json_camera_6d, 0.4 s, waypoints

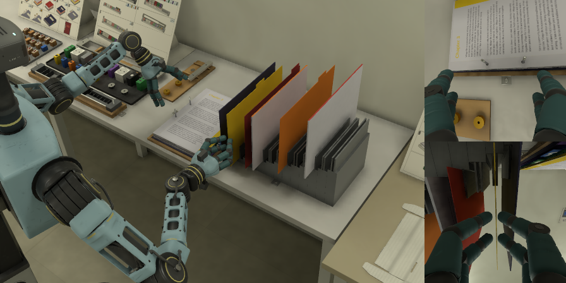R 41 11 1606, 62 -56 55, -78 -38 49, 6, tips 18 -11 131, 19 11 131, -19 11 131, -19 -11 131. L -145 -180 1876, 58 69 43, -58 72 -38, 112, tips 19 66 131, 19 -66 131, -19 -66 131, -19 66 131. Base. Camera 1211, -7 -74 -67
{"right": {"position": [0.041, 0.011, 1.606], "rotation": [0.065, 0.733, 0.677, -0.784, -0.383, 0.489], "gripper": 0.006, "thumb": [0.018, -0.011, 0.131], "index": [0.019, 0.011, 0.131], "middle": [-0.019, 0.011, 0.131], "ring": [-0.019, -0.011, 0.131]}, "left": {"position": [-0.145, -0.180, 1.876], "rotation": [0.570, 0.029, -0.821, -0.580, 0.722, -0.378], "gripper": 0.112, "thumb": [0.019, 0.066, 0.131], "index": [0.019, -0.066, 0.131], "middle": [-0.019, -0.066, 0.131], "ring": [-0.019, 0.066, 0.131]}, "base": [0.000, 0.000, 0.000]}

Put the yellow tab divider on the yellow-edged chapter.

{"right": {"position": [0.053, -0.001, 1.617], "rotation": [0.063, 0.733, 0.677, -0.784, -0.384, 0.488], "gripper": 0.007, "thumb": [0.018, -0.012, 0.131], "index": [0.019, 0.012, 0.131], "middle": [-0.019, 0.012, 0.131], "ring": [-0.019, -0.012, 0.131]}, "left": {"position": [-0.145, -0.181, 1.876], "rotation": [0.571, 0.030, -0.820, -0.585, 0.716, -0.381], "gripper": 0.112, "thumb": [0.019, 0.066, 0.131], "index": [0.019, -0.066, 0.131], "middle": [-0.019, -0.066, 0.131], "ring": [-0.019, 0.066, 0.131]}, "base": [0.000, 0.000, 0.000]}
